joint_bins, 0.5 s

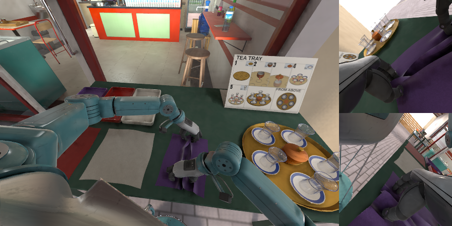R joints 44 14 -65 108 61 -76 -34, 297 66 15, 0 1 -100, -32 95 1, 52, tips 15 13 124, 21 80 126, 4 80 126. L joints 63 42 -76 98 78 -49 -23, 472 110 14, 0 -1 -100, -31 95 -1, 19, tips 16 -36 121, 21 -67 124, 4 -73 124. Torso joints 299. Base. Head 28 46. Camera 142 38 536, 61 33 -72, 47 -88 0

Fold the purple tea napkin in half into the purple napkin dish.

128 128 128 128 128 128 128 91 128 133 128 128 124 128 128 126 128 128 128 128 128 128 128 128 65 128 132 130 128 126 129 128 128 128 128 128 128 128 128 128
